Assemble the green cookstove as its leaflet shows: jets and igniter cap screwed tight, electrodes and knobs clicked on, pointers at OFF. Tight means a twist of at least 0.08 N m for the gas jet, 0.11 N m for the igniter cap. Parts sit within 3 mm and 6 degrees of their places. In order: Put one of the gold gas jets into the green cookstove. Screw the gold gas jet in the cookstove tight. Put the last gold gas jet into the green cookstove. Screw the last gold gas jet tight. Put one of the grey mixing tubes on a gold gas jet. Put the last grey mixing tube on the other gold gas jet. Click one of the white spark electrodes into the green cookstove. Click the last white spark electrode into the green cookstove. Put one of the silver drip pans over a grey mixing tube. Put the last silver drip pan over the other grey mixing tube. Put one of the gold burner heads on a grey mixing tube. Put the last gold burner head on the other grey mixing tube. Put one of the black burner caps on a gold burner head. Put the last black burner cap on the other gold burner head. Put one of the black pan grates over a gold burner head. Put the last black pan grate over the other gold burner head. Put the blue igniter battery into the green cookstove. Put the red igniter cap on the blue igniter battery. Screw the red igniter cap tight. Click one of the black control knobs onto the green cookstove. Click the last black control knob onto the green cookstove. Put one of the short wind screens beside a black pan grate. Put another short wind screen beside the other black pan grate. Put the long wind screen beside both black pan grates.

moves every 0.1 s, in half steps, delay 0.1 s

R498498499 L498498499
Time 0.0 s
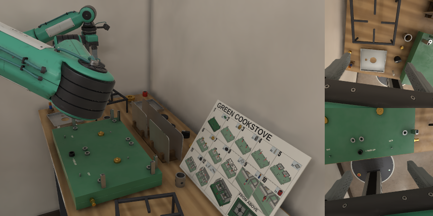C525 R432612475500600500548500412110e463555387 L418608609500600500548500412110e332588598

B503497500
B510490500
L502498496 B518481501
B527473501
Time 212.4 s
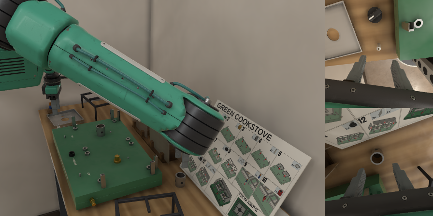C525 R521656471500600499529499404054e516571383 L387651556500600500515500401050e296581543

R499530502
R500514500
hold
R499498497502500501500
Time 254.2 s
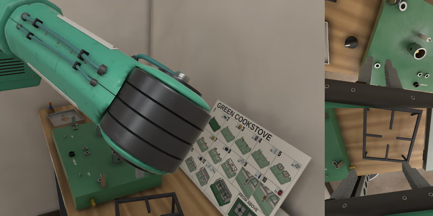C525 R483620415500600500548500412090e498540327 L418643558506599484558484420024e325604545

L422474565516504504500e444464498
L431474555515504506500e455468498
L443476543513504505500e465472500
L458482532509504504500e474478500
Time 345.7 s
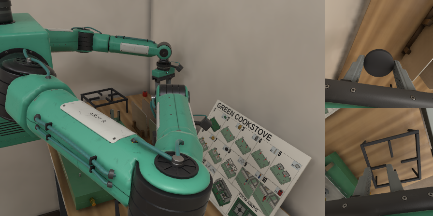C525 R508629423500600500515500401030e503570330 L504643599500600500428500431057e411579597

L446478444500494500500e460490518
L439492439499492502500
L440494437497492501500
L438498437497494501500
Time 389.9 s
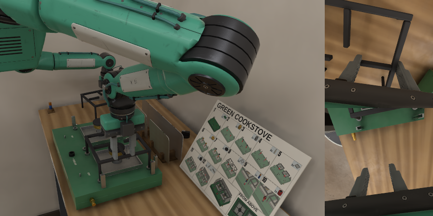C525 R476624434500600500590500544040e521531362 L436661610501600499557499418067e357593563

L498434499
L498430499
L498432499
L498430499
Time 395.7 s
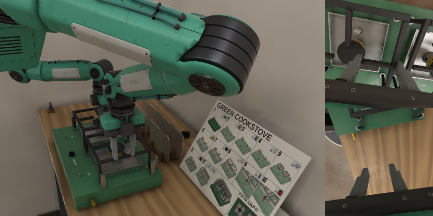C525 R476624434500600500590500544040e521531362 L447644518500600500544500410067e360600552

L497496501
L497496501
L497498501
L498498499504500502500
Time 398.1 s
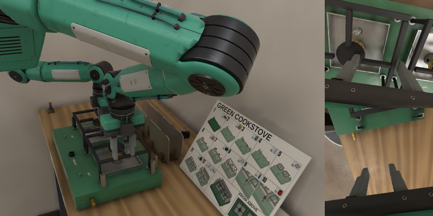C525 R476624433500600500590500544040e521531362 L447646518500600500544500410075e360600551

hold
hold
hold
L497500501
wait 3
L496486500
L496474500
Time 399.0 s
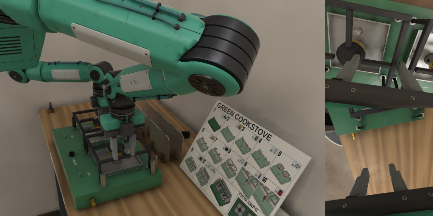C525 R476625433500600500590500544040e521531362 L447646519500600500544500410075e360600552

L498462499
L500454500
L499452502
L497456501
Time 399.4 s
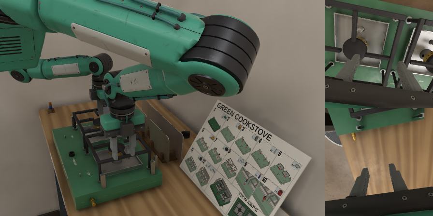C525 R476624433500600500590500544040e521531362 L447637519500600500544500410075e361600552

L496474500
hold
hold
L486500513500492500461
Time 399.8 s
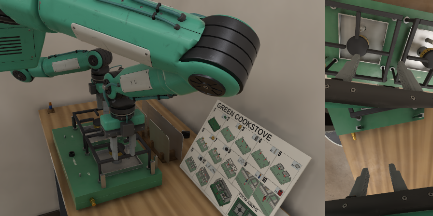C525 R476624433500600500590500544040e521531362 L446632519500600500544500410075e362599553

L471498527501484498500
L458498537503478499500
L451498544503474499500
L445498553503470497500
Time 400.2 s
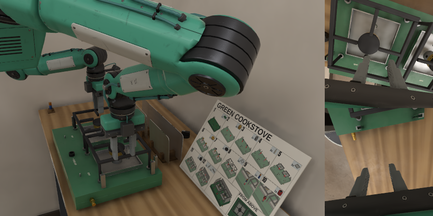C525 R476624433500600500590500544040e521531362 L440632525501600501556501417036e355598554

L443496558503468497500
L442496560503468497500
L439498561503468497500
L437500560503468499500
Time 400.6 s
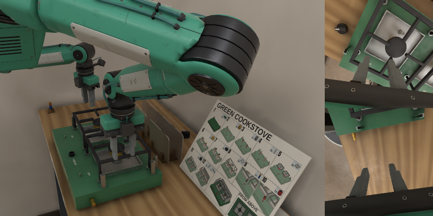C525 R476624433500600500590500544040e521531362 L427632538502600504574501433036e339592557

L440500559503468499500
L442498560503468497500
L443498558503468497500e437454506
L443500556503468497500e440454503
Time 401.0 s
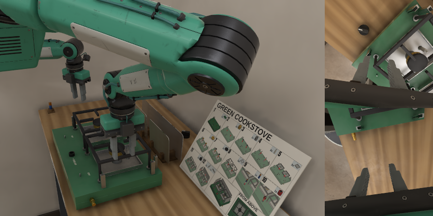C525 R476624434500600500590500544040e521531362 L414632552503600506588500453036e322582559

L442502556503468499500
L439508561504468500500
L441516562504472500500
L440520564504472500500
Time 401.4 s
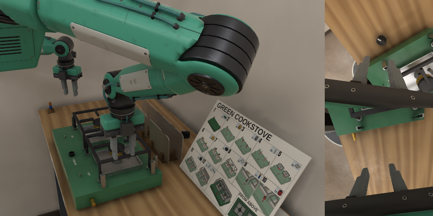C525 R476624434500600500590500544040e521531362 L402633565502600509597500476036e309573558

L440522564504472500500
L444524561504474502500
L446524560504474502500
L445524563504472500500
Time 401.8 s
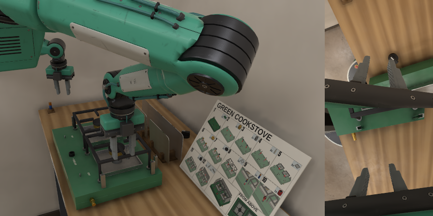C525 R476624434500600500590500544040e521531362 L389639579500599511600501496036e301567553

L442524564504472500500
L442524564504472502500e490496487
L443524563504472502500e493498491
L445524563506472501500e496502490
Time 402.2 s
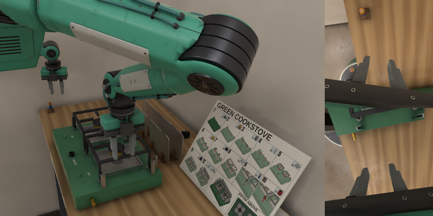C525 R476624434500600500590500544040e521531362 L377644594497599513598501518036e297566549

L444524559506474501500
L444522559504474502500
L446524560504474502500
L457542549504480500500
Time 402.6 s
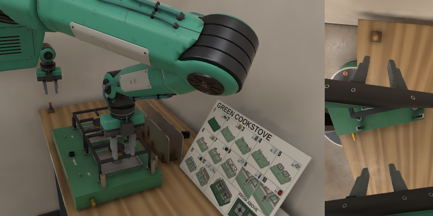C525 R476624434500600500590500544040e521531362 L365650607493599515593500538036e297567546

L471560533503488499500
L483564519
L494556508
L500544500
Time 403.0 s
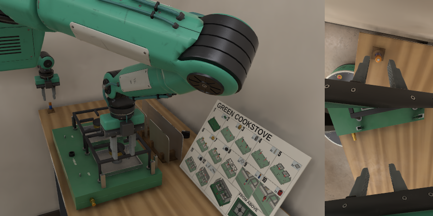C525 R476624434500600500590500544040e521531362 L359663615493599515589500545036e301572546

L501530498e514512504
L499516497e507504505
hold
hold
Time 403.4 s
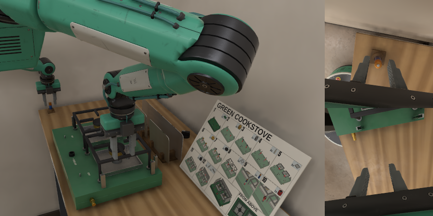C525 R476624434500600500590500544040e521531362 L359669615492599515589500545036e304575546

hold
hold
hold
L502496496
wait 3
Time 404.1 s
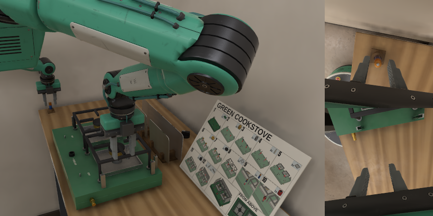C525 R476624434500600500590500544040e521531362 L359669614493599515589500545036e304575546

L499500497500500500489
L499502497500500500484
L497502497
hold
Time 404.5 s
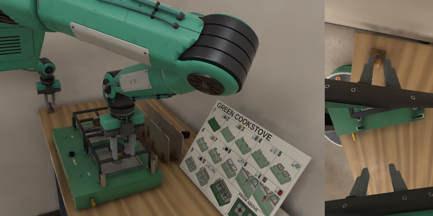C525 R476624434500600500590500544040e521531362 L359669614493599515589500545020e304575546

hold
hold
L499500497500500500480
hold
hold
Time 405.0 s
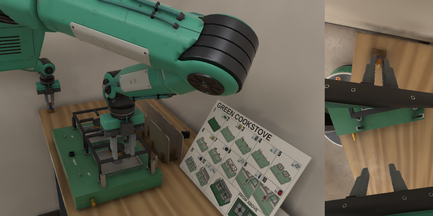C525 R476624434500600500590500544040e521531362 L359669614492599515589500545013e304576546

hold
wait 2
L498482499
L498464499
L499448497
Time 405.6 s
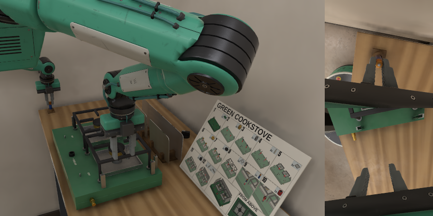C525 R476624434500600500590500544040e521531362 L359667614493599515589500545013e303575546

L500442489
L511448470
L520460448
L527470437e486496481
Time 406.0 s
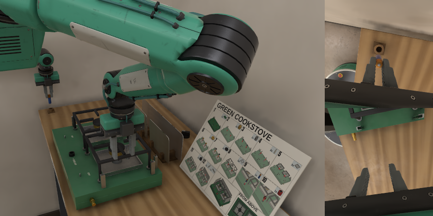C525 R476624434500600500590500544040e521531362 L361656610493599515589500545013e299571545

L530474435
L529478432
L527478431
L526478433
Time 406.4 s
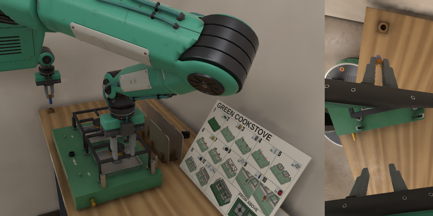C525 R476624434500600500590500544040e521531362 L367651595492598516589500545013e296571540

L528480434e499506482
L528480434
L530480430
L531484433
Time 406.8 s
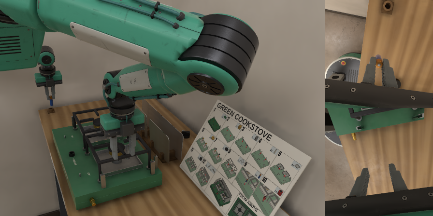C525 R476624434500600500590500544040e521531362 L374646581492598516589500545013e295572534

L533488433
L533492433e513522484
L533496432e516522483
L532498431e518526477
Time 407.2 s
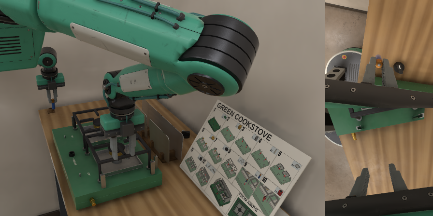C525 R476624433500600500590500544040e521531362 L381644566492598516589500545013e297577529

L532500431e520528474
L532500431e523530473
L532500431e525530472
L533500432e526530470
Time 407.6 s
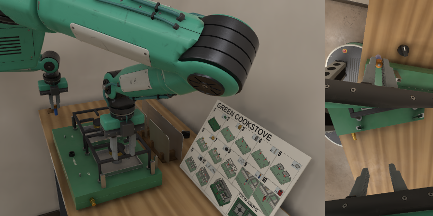C525 R476624434500600500590500544040e521531362 L389644551492598516589500545013e302583524

L535502434e529528469
L532502435e529528469
L533500432e532528466
L533498432e533528464
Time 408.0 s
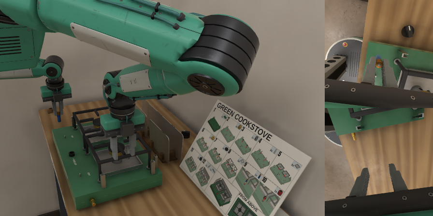C525 R476625433500600500590500544040e521531362 L397645536492598516589500545013e308589517

L533496432e535526465
L533496432e535526465
L533496433e535524463
L533496433e536522461
